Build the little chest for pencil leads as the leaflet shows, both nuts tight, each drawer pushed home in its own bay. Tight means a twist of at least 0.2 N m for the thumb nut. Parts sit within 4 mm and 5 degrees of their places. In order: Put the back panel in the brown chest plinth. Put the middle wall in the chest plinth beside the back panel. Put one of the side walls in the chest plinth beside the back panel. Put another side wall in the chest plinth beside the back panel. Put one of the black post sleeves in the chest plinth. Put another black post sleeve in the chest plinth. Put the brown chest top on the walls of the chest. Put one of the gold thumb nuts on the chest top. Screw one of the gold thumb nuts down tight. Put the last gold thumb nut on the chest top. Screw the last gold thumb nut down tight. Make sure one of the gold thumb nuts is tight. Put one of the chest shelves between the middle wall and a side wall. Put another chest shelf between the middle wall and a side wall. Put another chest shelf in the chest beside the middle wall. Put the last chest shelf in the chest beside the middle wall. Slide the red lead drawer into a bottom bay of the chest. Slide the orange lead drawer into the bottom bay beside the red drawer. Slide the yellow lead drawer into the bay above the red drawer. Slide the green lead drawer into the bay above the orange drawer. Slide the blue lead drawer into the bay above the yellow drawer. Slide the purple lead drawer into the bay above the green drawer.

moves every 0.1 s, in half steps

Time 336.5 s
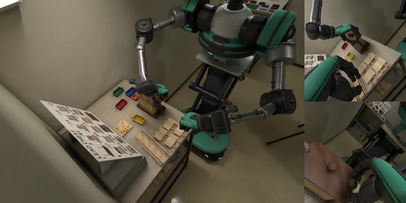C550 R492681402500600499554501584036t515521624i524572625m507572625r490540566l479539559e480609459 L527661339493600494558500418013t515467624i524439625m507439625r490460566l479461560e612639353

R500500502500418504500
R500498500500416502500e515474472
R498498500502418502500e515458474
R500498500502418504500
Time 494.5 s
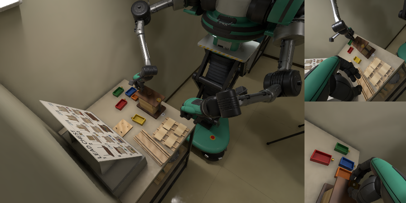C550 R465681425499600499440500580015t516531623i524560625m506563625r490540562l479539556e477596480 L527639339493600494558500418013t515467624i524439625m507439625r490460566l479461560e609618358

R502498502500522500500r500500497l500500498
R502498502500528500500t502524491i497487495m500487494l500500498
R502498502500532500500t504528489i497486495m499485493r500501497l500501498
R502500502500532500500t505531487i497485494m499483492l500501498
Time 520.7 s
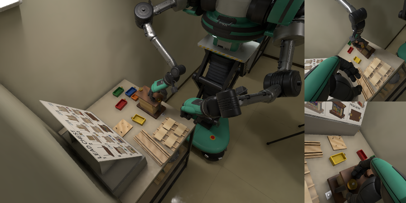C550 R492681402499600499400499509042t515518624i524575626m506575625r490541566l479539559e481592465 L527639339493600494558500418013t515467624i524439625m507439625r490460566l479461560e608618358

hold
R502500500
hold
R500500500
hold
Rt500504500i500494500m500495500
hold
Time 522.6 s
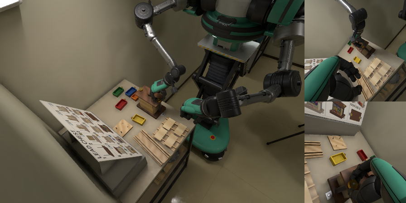C550 R492681402499600499400499509017t514529624i524561626m506561625r491540563l479539557e481592465 L527639339493600494558500418013t515467624i524439625m507439625r490460566l479461560e608618358

R502500502500502500500r500500497l501500497
R502500500500506500500
R502500500500512500500r499500497l500500498
R502500500500520500500t504522493i497486495m500491496r499500497l500500498
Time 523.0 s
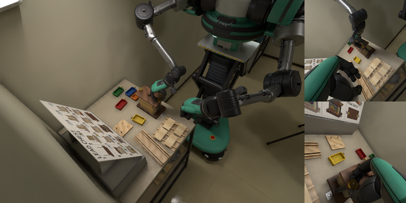C550 R492681402499600499401499515017t513529624i525561626m506561625r490540560l479539554e482593464 L527639339493600494558500418013t515467624i524439625m507439625r490460566l479461560e608618358

R502500500500524500500t505525491i496484494m500489495l500501498
R502500502500524498500t506528490i496484494m500487494r500501498
R502500502500524498500m499487494l500501499
R500500502500524500500l500501499
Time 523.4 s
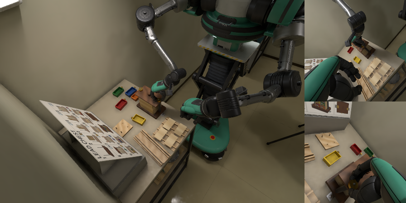C550 R492681402499600499405499531016t513530624i524560626m507562625r490541558l479540552e483595462 L527639339493600494558500418013t515467624i524439625m507439625r490460566l479461560e608618358

R502500502500522500500r500501499
R502500504500522500500
R502500504500520500500
R502500504500516500500m499485493r500501499l500501499
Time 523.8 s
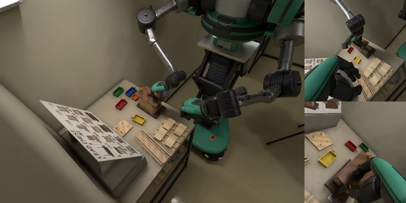C550 R492681401498600499412499547015t512530624i523558625m506563625r490542557l479541551e484597460 L527639339493600494558500418013t515467624i524439625m507439625r490460566l479461560e608618358

R503500506502510500500
hold
Rt509527490i498487495r499501500
R505500505500502498500
hold
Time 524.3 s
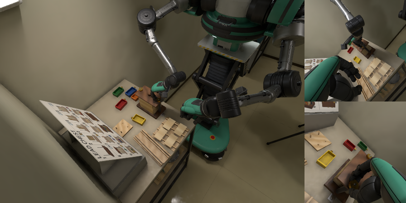C550 R492681402499600499413499549015t513530624i524558625m506563625r490543556l478542551e485597459 L527639339493600494558500418013t515467624i524439625m507439625r490460566l479461560e608618358

hold
hold
R502500504
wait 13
R502500504500504500500
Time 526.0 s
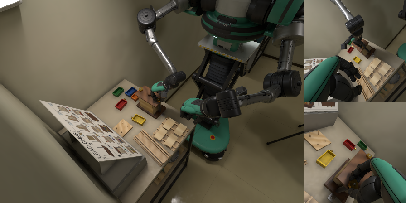C550 R492681402499600499413500550015t513530624i525558625m505563625r490543556l478542551e485597460 L527639339493600494558500418013t515467624i524439625m507439625r490460566l479461560e608618358

R502500504500510500500
R502500504500514500500
R502500502502516500500
R502500502502514500500t509527489i496486494
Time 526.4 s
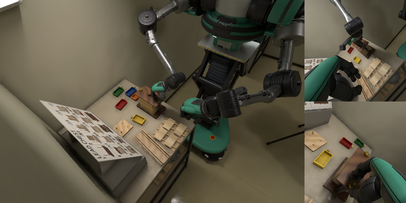C550 R492681402499600499419499558014t513531624i525558625m505563625r490543556l478542551e485598458 L527639339493600494558500418013t515467624i524439625m507439625r490460566l479461560e608618358

R502500504500512500500
R502500504m500484492
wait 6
Rt511526490i496485494
hold
hold
hold
hold
hold
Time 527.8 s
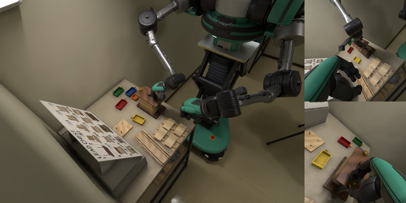C550 R492681402499600499421499561014t514531624i526558625m505563625r490543556l478542551e486599458 L527639339493600494558500418013t515467624i524439625m507439625r490460566l479461560e608618358

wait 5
Rt506517494i497490496m501489495
Rt501504499i499498499m500497499
Rt500499500i500501500m500501500
Rt500499500i500501500m499501500
Rt501498500i500502500m500502500
Rt501498500i499502500m500502500l501500500
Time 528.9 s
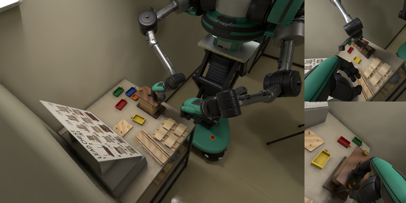C550 R492681402499600499421499561019t514528624i526561626m504565625r490543556l477542551e486599458 L527639339493600494558500418013t515467624i524439625m507439625r490460566l478461560e608618358

Rt501494500i500509500m500507500r500499502l501499502
Rt501490500i499516499m501512500r500499505l501499504
Rt500491500i499518498r500499505l501500505
Rt500494500i498509500m501505500r500499506l501499505
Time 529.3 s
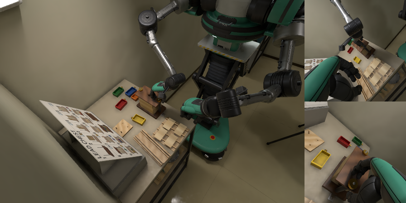C550 R493681402499600499421499561043t515519624i525578624m505576625r490542561l478541555e486599458 L527639339493600494558500418013t515467624i524439625m507439625r490460566l479461560e608618358

Ri498501500m501501500r500499505l501499504
Rr500499504l501499503
Ri500498500l501499502
hold
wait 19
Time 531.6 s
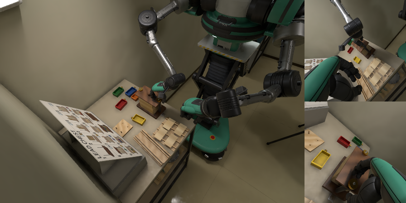C550 R492681402499600499421499561044t515517624i524576625m506576625r490541566l479539559e486599458 L527639339493600494558500418013t515467624i524439625m507439625r490460566l479461560e608618358

hold
hold
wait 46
R500490500 L512502497502496500500
R500482500 L525508491502490500500
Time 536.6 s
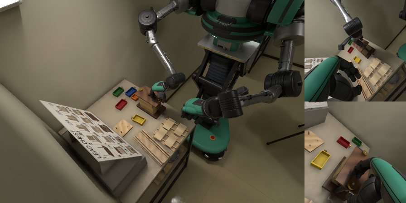C550 R492680402499600499421499561044t515517624i524576625m506576625r490541566l479539559e486599458 L529639338493600495560500420013t515467624i524439625m507439625r490460566l479461560e609618358

R502472500 L541512487502482498500
R504464500 L552514484502476498500
R507464495498500502500e498474498 L560516481504474498500
R511468493496500502500e501466490 L562516479504474498500
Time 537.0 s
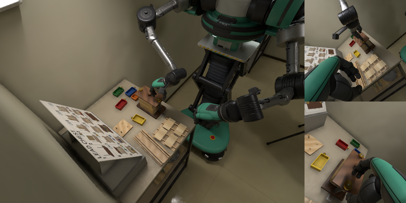C550 R493673401498600498421499561044t515517624i524576625m506576625r490541566l479539559e485595459 L540642335495600496573501432013t515467624i524439625m507439625r490460566l479461560e621623358

R519472488495500505500 L562518479504472498500
R524480483493500507500 L562522481504472498500
R530484478491500507500e511484477 L560522481504474498500
R533488476489500507500e517476470 L558522483504476498500
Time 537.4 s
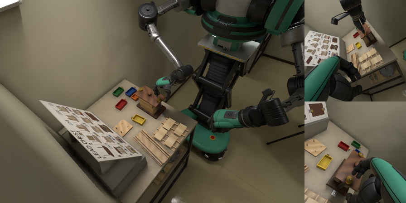C550 R499669397493599492421500561044t515517624i524576625m506576625r490541566l479539559e486590455 L554647331498600498585501448013t515467624i524439625m507439625r490460566l479461560e635626360

R533490476489500507500 L559526487504476498500
R533490476487500510500 L559526489502476498500
R536498478487500510500 L558532493502478498500
R538500477487500510500 L556534497502480498500
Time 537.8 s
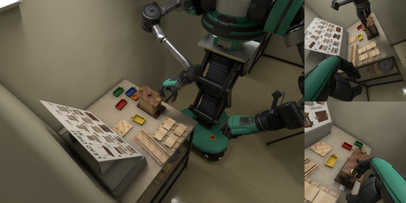C550 R506668392486597483421500561044t515517624i524576625m506576625r490541566l479539559e490589449 L566653328499600499593501464013t515467624i524439625m507439625r490460566l479461560e649628365

R536502478485500510500 L555538502502480498500
R536506478485500512500 L553540504500482498500
R538506477485502512500 L551544506500482500500
R538506477485502512500 L551546506500484500500
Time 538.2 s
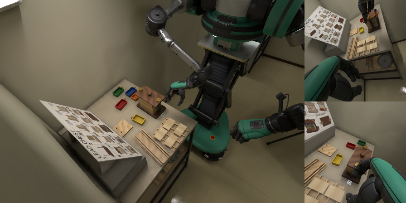C550 R514669386478593472422500562044t515517624i524576625m506576625r490541566l479539559e496591443 L578663330500600499597500477013t515467624i524439625m507439625r490460566l479461560e662629372

R538508479485500512500 L553546506500484500500
R536508480485500510500 L551546504500484500500
R530506482487500510500 L551546504500484500500
R526504485489500507500 L553546506500484498500
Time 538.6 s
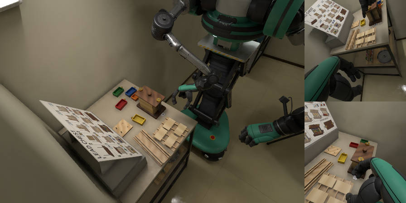C550 R521670382470588463422500562044t515517624i524576625m506576625r490541566l479539559e503594437 L590673330499600499599501489013t515467624i524439625m507439625r490460566l479461560e671630382

R521502487493500505500 L553544508500482498500e528512551
R513502492495500505500 L551542508500482500500
L549544508500484500500
R502500500 L550544510500484500500
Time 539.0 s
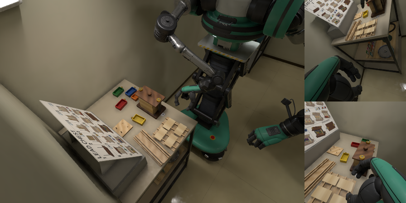C550 R523670380468586460422500562044t515517624i524576625m506576625r490541566l479539559e506595435 L601683332499600499600501502013t515467624i524439625m507439625r490460566l479461560e677633393

L552546510500484498500
L552546510500484498500
L545538507500486500500
L537530504500488500500
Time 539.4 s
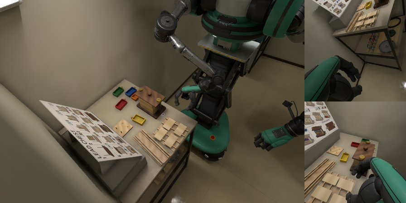C550 R524670380468586460422500562044t515517624i524576625m506576625r490541566l479539559e506595435 L611692334499600499599501514013t515467624i524439625m507439625r490460566l479461560e680634403

L527522503500492498500
L518516502500494498500
L510508501
hold
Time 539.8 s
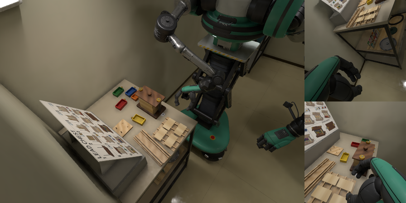C550 R524670380468586460422500562044t515517624i524576625m506576625r490541566l479539559e506595435 L615695334500600499598500518013t515467624i524439625m507439625r490460566l479461560e680634406

hold
L500500500
R500508500e502502496 L500510496e500510498
R500524500e501512494 L500526496e500524496
R500542498e501528492 L500542500e500538498
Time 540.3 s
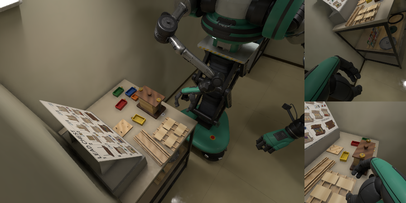C550 R524674380468586460422500562044t515517624i524576625m506576625r490541566l479539559e506596434 L615699334501600499598500518013t515467624i524439625m507439625r490460566l479461560e680636406

R500550498e501536492 L500550500e500542500
R500550500e501538492 L500550500e500542500
R500542500e497534492 L500542500e500540500
R500538500e495534493 L500538500e502538500
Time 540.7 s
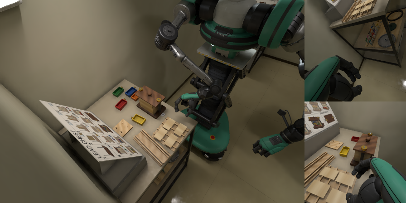C550 R523685380468586460422500562044t515517624i524576625m506576625r490541566l479539559e506605433 L615710334500600499598500518013t515467624i524439625m507439625r490460566l479461560e680645406

R500536500e495534493 L500536500e502538500
R500530500e495530493 L500530500e502538500
R500516500e495514495 L500516500e502526502
R500502500 L498502500
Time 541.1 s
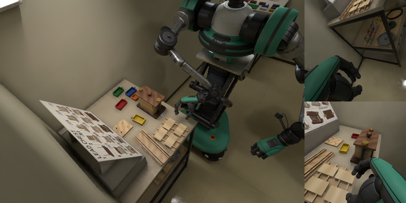C550 R523690380468586460422500562044t515517624i524576625m506576625r490541566l479539559e505611431 L615715334500600499598500518013t515467624i524439625m507439625r490460566l479461560e681653406

hold
hold
hold
hold
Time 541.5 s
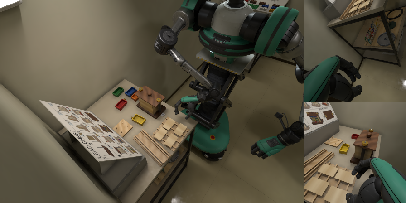C550 R524690380468586460422500562044t515517624i524576625m506576625r490541566l479539559e506610431 L615715334500600499598500518013t515467624i524439625m507439625r490460566l479461560e681653406

Rt500499501i499502501m500499500
Rt500492502i498510502m499488495
Rt500482501i495518501m499472476
Rt500476499i493524498m500472461
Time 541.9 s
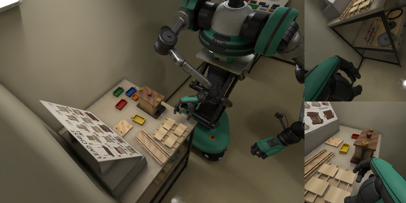C550 R523690380468586460422500562052t515505626i521590627m506555610r490541566l479539559e506610431 L615715334500600499598500518013t515467624i524439625m507439625r490460566l479461560e680653406

Rt501479497i494519497m500482459
Ri498511497m501494474
Ri498504499m501497492
Rm500499496
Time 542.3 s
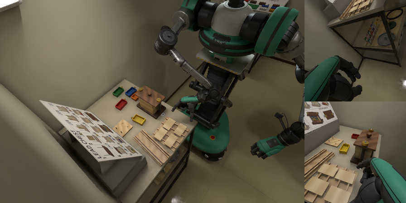C550 R523690380468586460422500562071t515488623i516606624m506543578r490541566l479539559e506610431 L615715334500600499598500518013t515467624i524439625m507439625r490460566l479461560e680653406

hold
hold
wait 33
R502506496t500510502i500490502
R505514491t500516502i500484502e506522499
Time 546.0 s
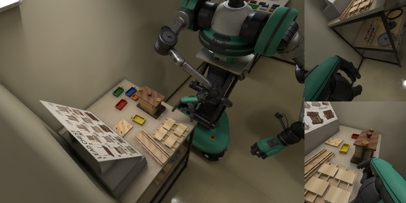C550 R524691379468586460422500562068t516490623i515604624m506543575r490541566l479539559e506611431 L615715334500600499598500518013t515467624i524439625m507439625r490460566l479461560e680653406

R509522487t500516501i500484501e508538501
R508528485t500511500i500488500e510546501
R508534483t500510500i500490500e514548502
R508536485i500492500m500500499e516548502
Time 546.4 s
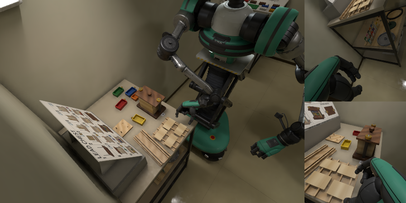C550 R525697376468586461422500562041t516508625i515585626m506543575r490541566l479539559e508620431 L615715334500600499598500518013t515467624i524439625m507439625r490460566l479461560e681653406

R507532489t500502500i500499500e515538504
R504528498t500504500i500495500
R502520500t500514498i501486498m500500497r500500498l500501498e505524507
R500518502t499500500i500498500m500500501r500499500l500500501 L500500500
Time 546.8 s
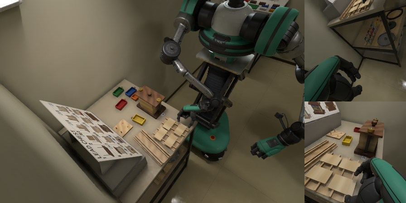C550 R526703375468586460422500562029t516515625i515576625m506543573r490541566l479539559e511627432 L615715334500600499598500518013t515467624i524439625m507439625r490460566l479461560e680653406

Rt499497500i499505500m500500501r500500501l500500501
R500502500i499509501r500500501
R500500500
hold
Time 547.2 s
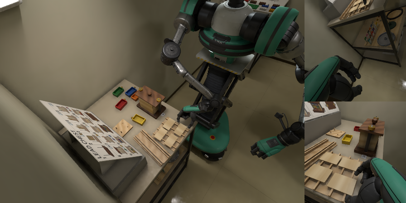C550 R526705375468586460422500562035t515512625i515581626m506543574r490540566l479539560e511628432 L615715334500600499598500518013t515467624i524439625m507439625r490460566l479461560e680653405

hold
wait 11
R500510500e501516506
R500520500
R500524502e505526507
